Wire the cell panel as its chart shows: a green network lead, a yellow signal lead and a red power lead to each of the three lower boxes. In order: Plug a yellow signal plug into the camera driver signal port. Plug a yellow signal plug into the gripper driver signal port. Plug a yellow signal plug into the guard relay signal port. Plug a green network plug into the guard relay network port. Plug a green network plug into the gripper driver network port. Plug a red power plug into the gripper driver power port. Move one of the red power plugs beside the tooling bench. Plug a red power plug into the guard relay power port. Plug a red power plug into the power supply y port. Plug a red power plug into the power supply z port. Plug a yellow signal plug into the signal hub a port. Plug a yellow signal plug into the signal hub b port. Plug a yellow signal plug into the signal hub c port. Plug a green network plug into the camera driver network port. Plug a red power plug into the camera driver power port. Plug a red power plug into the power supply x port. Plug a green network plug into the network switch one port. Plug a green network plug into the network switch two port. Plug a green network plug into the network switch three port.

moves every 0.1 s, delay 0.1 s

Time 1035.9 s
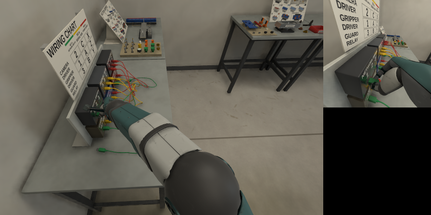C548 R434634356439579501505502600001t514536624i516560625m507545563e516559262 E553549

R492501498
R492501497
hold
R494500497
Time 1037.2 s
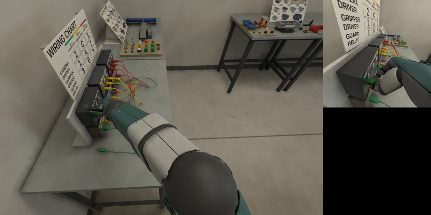C548 R433634356438579501504502600001t514536624i516560625m507545563e516559262 E553549

R498500498
R499500498
R500499498501499499500
R500499498
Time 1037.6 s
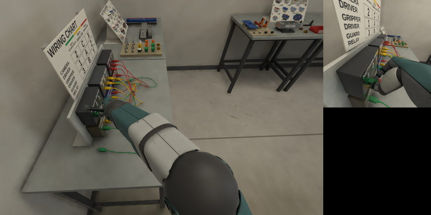C548 R434634357439579501504502600001t515536624i516560625m507545563e516559262 E553549

R501499498
hold
R503498498500500499500
hold
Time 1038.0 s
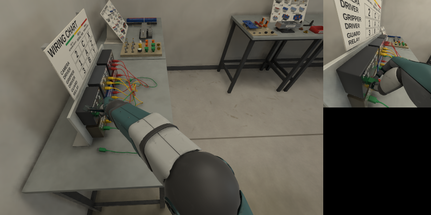C548 R434634357440580501503501600002t516536624i516559625m507545563e517559262 E553549

hold
R502498499501500500500
hold
R502498499500500500500
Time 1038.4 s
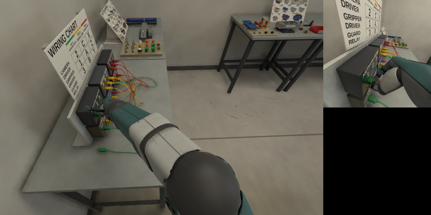C548 R435634357440580501502500600002t517536624i516559625m507545563e517558262 E553549

R502498498
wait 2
R500498498
Rt503522491i504476489
R500498498t501504499i501496499
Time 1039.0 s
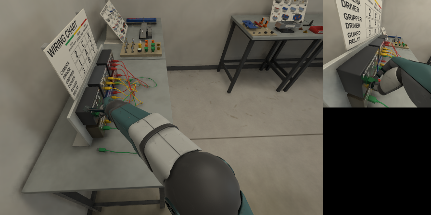C548 R434634356440580501502500600002t517536624i516559625m507545563e517558262 E553549

Rt500498500i499502500
Rt500496500i499503500
Rt500491500i499506499m500500502
Rt499490500i500507499
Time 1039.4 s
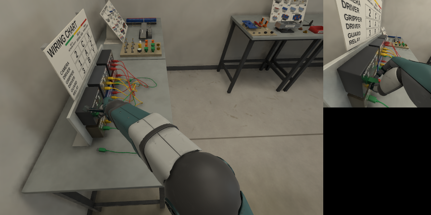C548 R434634356440580501502500600007t517533624i516564626m507545563e517558262 E553549

Rt499494500i500506499m500499507
R500499500t499498500i500503500m500500506
R502498500t499500500i500499500m500500506
R505494501m500500505
